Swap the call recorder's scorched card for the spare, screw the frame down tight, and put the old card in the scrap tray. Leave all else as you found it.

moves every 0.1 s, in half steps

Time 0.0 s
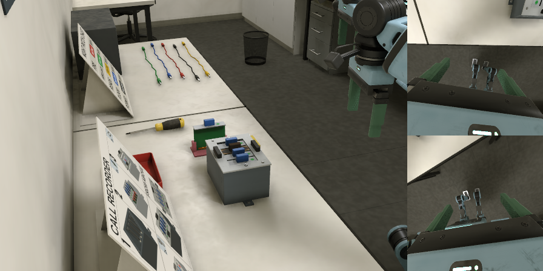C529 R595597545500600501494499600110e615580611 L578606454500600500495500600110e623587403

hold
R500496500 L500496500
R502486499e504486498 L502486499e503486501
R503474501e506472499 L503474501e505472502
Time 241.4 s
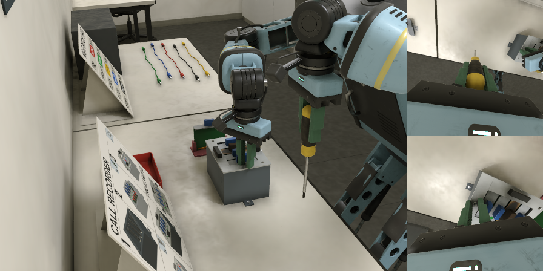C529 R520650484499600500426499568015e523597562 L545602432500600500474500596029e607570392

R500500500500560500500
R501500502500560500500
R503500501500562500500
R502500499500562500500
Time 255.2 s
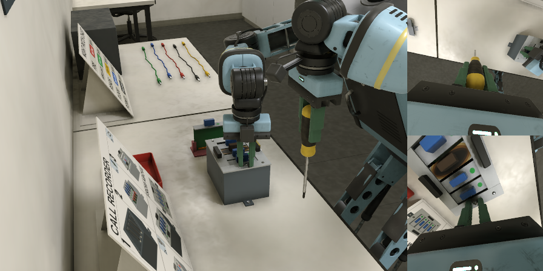C529 R520650485500600499600500492015e524601562 L545602432500600500474500596029e607570392

R501500502500560500500
R500500500500548500500
R499500498500524500500
R499500498500506500500
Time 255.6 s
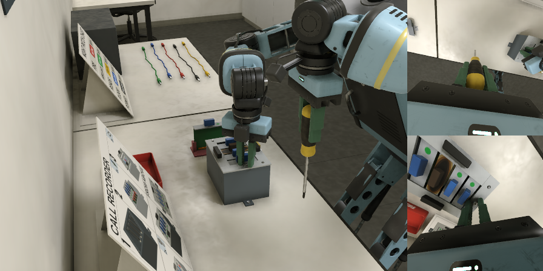C529 R520650485500600499591499459015e524602562 L545602432500600500474500596029e607570392

hold
R502500499
hold
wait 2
R500500500500500500497
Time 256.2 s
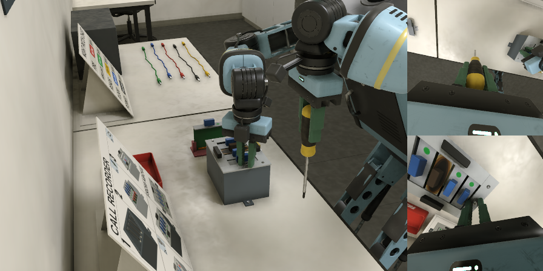C529 R520650485500600499591499459015e524602562 L545602432500600500474500596029e607570392

hold
R500500500500500500497
hold
R500500500500500500497
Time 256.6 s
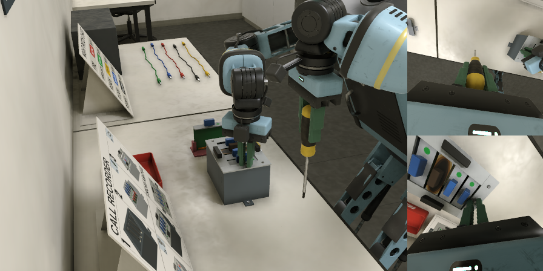C529 R520650485500600499591499459008e524602562 L545602432500600500474500596029e607570392

hold
hold
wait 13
R500500500500484500500
R500500500500454500500
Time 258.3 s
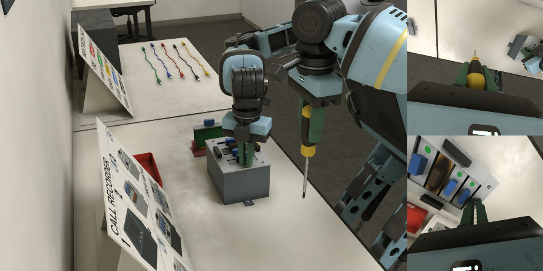C529 R520650485500600499593499463008e524601562 L545602432500600500474500596029e607570392

R502500499500432500500
R502500499500422500500
R500500500500422500500
R500500500500422500500
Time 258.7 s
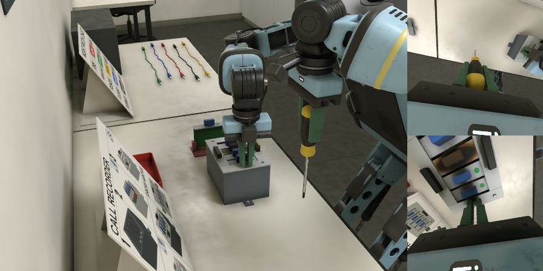C529 R520650485501600499598500518008e524600562 L545602432500600500474500596029e607570392

R500500500500422500500
R500500500500422500500
R500500500500422500500
R500500500500422500500
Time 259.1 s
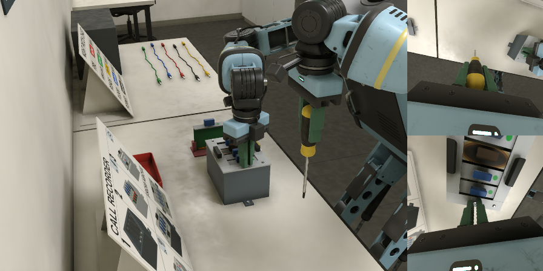C529 R520650484501600500576499565008e523598562 L545602432500600500474500596029e607570392

R500500500501422502500
R500500500501422502500
R500500500500422500500
R500500500500422500500
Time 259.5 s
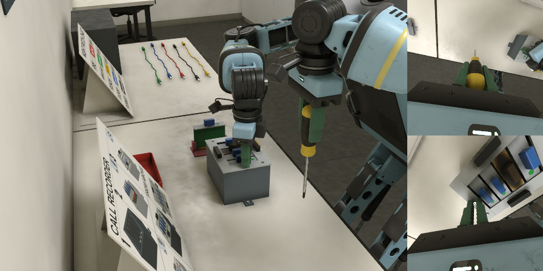C529 R520649484500600501519499598008e523597562 L545602432500600500474500596029e607570392

R500500500500422500500
R500500500500422500500
R500500500500422500500
R500500500500422500500
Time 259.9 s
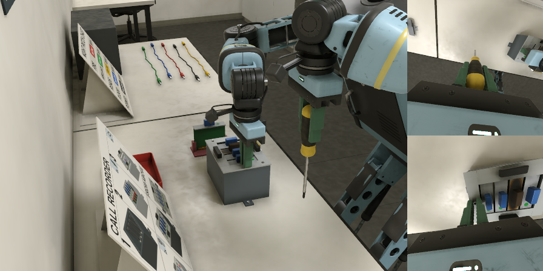C529 R521649484500600500467499595008e523595562 L545602432500600500474500596029e607570392

R500500500500422500500
R500500500500422500500
R500500500500422500500
R500500500500438500500
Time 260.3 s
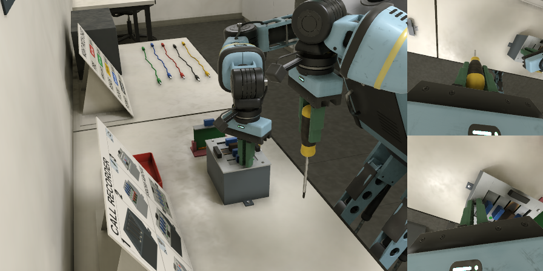C529 R521649485500600500415499553008e523594562 L545602432500600500474500596029e607570392

R500500500500470500500
R500500500500492500500
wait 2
R500500500500500500500
hold
R500498500
hold
R500496500
R500500500
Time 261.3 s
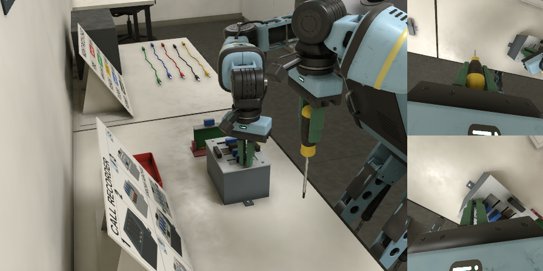C529 R521649485500600500409500541008e523594562 L545601432500600500474500596029e607570392

hold
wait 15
R500500500500500500507
hold
hold
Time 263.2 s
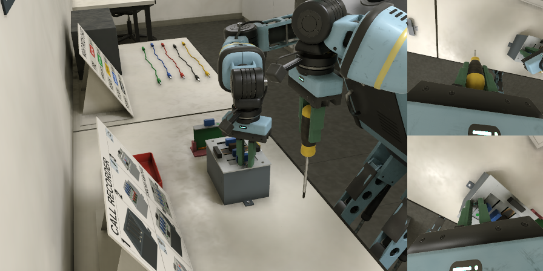C529 R521649485500600500409499541015e523594562 L545602432500600500474500596029e607570392

hold
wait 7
R500500500500514500500
R500500500500538500500
R500500500500556500500
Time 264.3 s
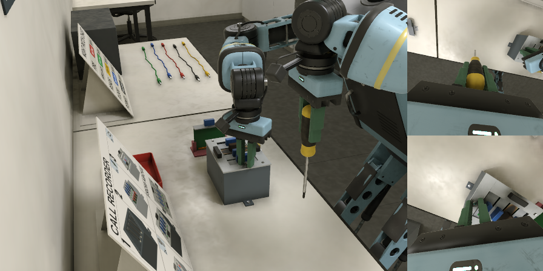C529 R521649485500600500418499558015e523594562 L545602432500600500474500596029e607570392

R500500500500560500500
R500500500500560500500
R500500500500560500500
R500500500500560500500
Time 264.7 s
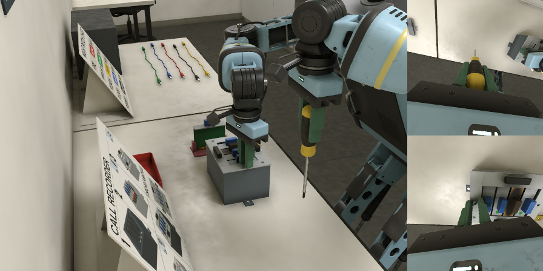C529 R521649484500600501453499588015e523595562 L545602432500600500474500596029e607570392

R500500500500560500500
R500500500500562500500
R500500500500562500500
R500500500500560500500
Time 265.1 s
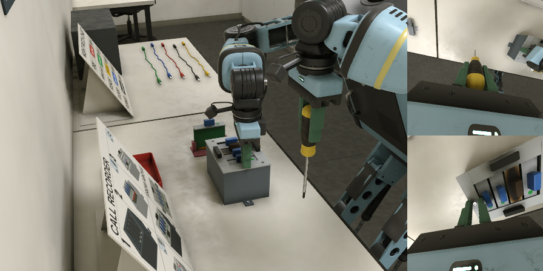C529 R520649484500600501498499600015e523596562 L545602432500600500474500596029e607570392

R500500500500560500500
R502500499500560500500
R502500499500560500500
R500500500500560500500
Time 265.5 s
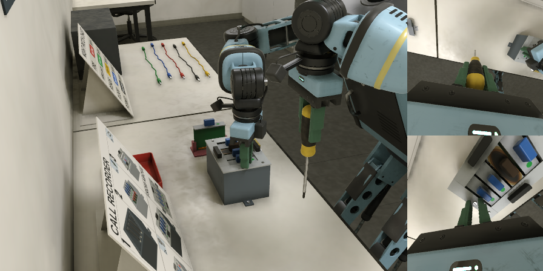C529 R520649484500600501543499590015e523596562 L545602432500600500474500596029e607570392

R500500500498560501500
R500500500498560501500
R500500500500560500500
R500500500500560500500
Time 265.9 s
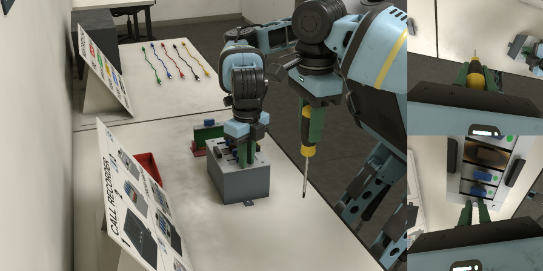C529 R520649484500600500579500561015e523597562 L545602432500600500474500596029e607570392

R500500500500560500500
R498500501500560500500
R500500500500560500500
R500500500500562500500
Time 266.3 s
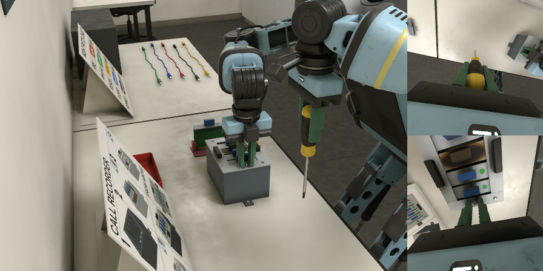C529 R520649485500600500598500520015e523598562 L545602432500600500474500596029e607570392

R500500500500562500500
R500500500500560500500
R500500500500560500500
R500500500500560500500
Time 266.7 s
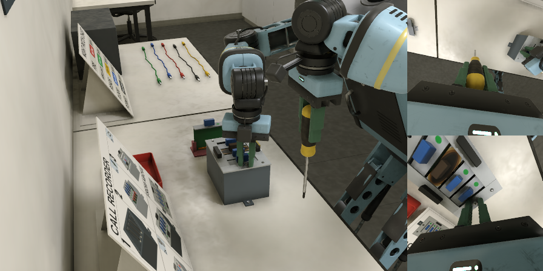C529 R520649485500600500596500473015e524599562 L545602432500600500474500596029e607570392

R502500499500546500500
R502500499500522500500
hold
hold
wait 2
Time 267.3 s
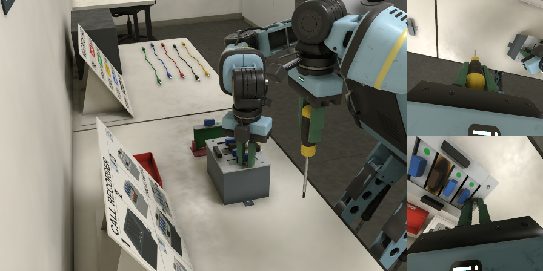C529 R520649485500600500591500458015e524600562 L545602432500600500474500596029e607570392

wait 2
R498500501500500500497
hold
R500500500500500500497
hold
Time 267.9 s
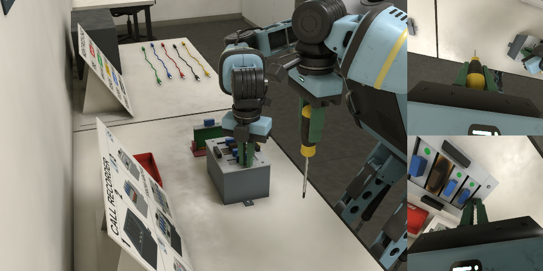C529 R520650485500600500591500458008e524600562 L545602432500600500474500596029e607570392

R500500500500500500497
hold
hold
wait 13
R500500500500482500500
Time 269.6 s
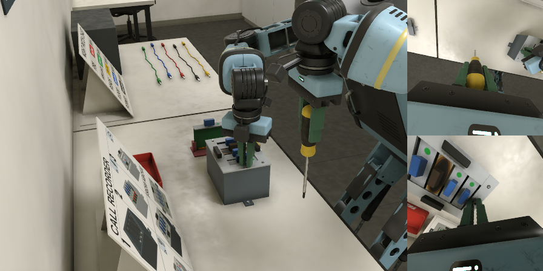C529 R520650485500600500591500458008e524600562 L545602432500600500474500596029e607570392

R500500500500450500500
R500500500500428500500
R500500500500422500500
R500500500500422500500
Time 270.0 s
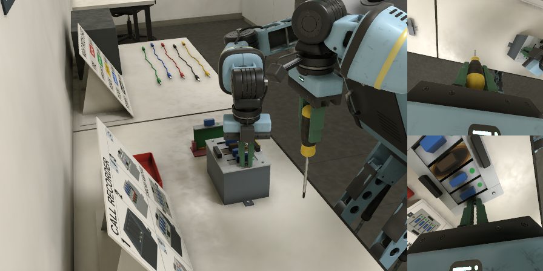C529 R520649485500600500600500505008e523598562 L545602432500600500474500596029e607570392

R500500500500422500500
R500500500500422500500
R500500500500422500500
R500500500500422500500
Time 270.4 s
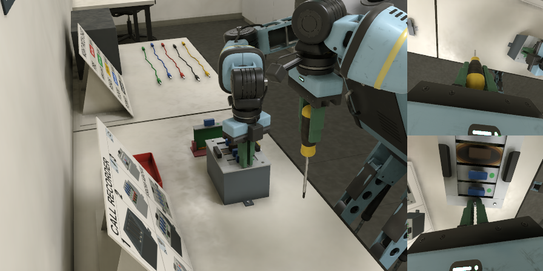C529 R520649484500600500584500554008e523597562 L545602432500600500474500596029e607570392

R500500500500422500500
R500500500500422500500
R500500500500422500500
R500500500500422500500
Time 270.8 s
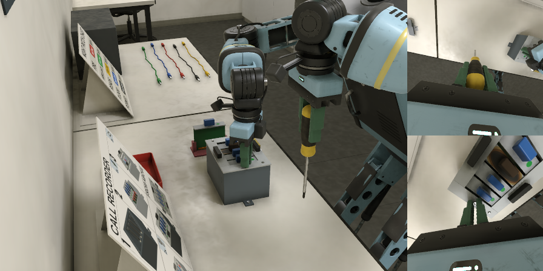C529 R520649484500600500532500595008e523596562 L545602432500600500474500596029e607570392

R500500500500422500500
R500500500500422500500
R500500500500422500500
R500500500500424500500
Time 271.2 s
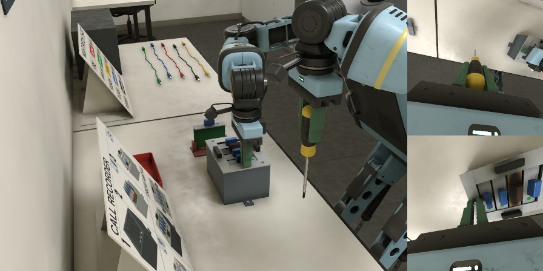C529 R520649484500600500480500598008e523595562 L545602432500600500474500596029e607570392

R500500500500422500500
R500500500500422500500
R500500500500422500500
R500500500500422500500
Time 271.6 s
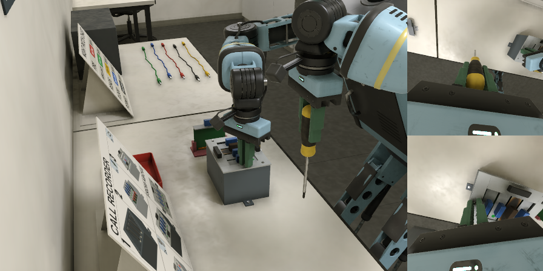C529 R521649484500600500423500564008e523594562 L545602432500600500474500596029e607570392

R500500500500440500500
R500500500500472500500
hold
hold
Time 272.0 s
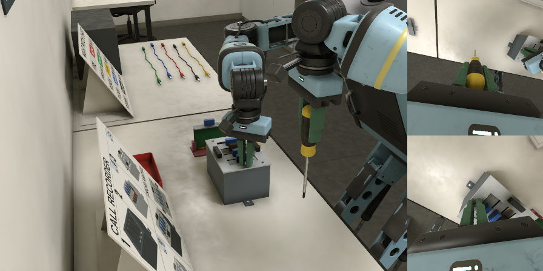C529 R521649484500600500409500541008e523593562 L545602432500600500474500596029e607570392

R500500500500500500500
hold
R500498500
hold
hold
R500500500
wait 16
R500500500500500500507
hold
hold
hold
hold
hold
hold
hold
hold
hold
hold
